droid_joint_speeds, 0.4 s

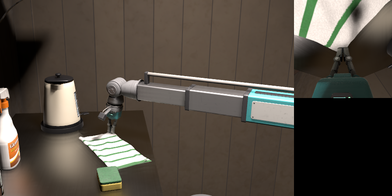R joints 75 179 176 -1 -79 -93, 264 -846 926, 2 -19 -98, 31 -93 19, 1. Torso joints 618. Camera 1208 135 1486, -73 -61 -30, -64 77 0

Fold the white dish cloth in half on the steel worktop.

[0.03, -0.103, -0.103, -0.11, 0.90, 0.20, 0.54, 0.000]
